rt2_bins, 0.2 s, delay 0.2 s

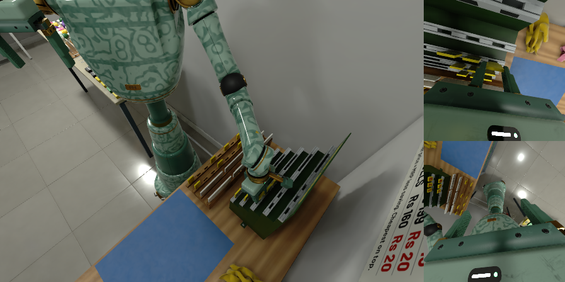R 343 -64 714, 0 0 -100, 0 -100 0, 110. L 491 473 300, 15 18 -97, 75 -67 0, 35. Base. Camera 728 337 959, -57 -4 -82, -3 100 -3

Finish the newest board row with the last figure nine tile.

0 128 128 128 128 128 128 0 128 128 127 128 128 128 255 128 128 128
